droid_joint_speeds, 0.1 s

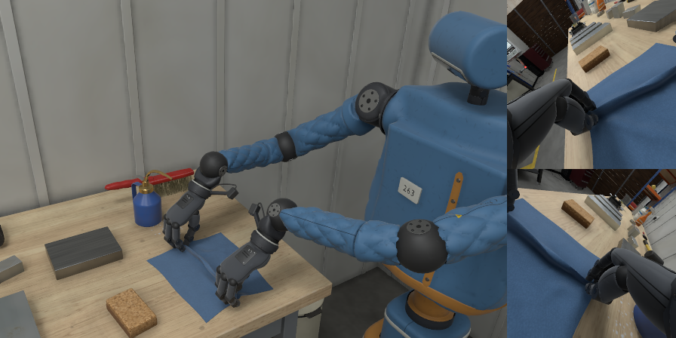R joints 27 50 -21 96 46 -64 13, 549 -390 15, 1 0 -100, 99 11 1, 0, tips 17 43 121, 24 57 123, 6 56 123, -13 54 121. L joints 76 -16 -97 59 -142 73 -86, 537 -170 15, 3 -10 -99, -100 -10 -3, 0, tips 17 -42 121, 24 -56 124, 6 -56 123, -13 -52 121. Torso joints 413. Camera 951 518 742, -50 -74 -45, -84 54 3

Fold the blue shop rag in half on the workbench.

[0.14, 0.00, -0.01, 0.20, -0.02, -0.28, 0.15, 1.00, 0.000, 0.000, 0.000, 0.000, 0.000, 0.000, 0.000, 0.000, 0.000, 0.000, 0.000, 0.000, 0.15, 0.26, 0.07, 0.51, 0.06, 0.22, 0.08, 1.00, 0.000, 0.000, 0.000, 0.000, 0.000, 0.000, 0.000, 0.000, 0.000, 0.000, 0.000, 0.000, 0.001]
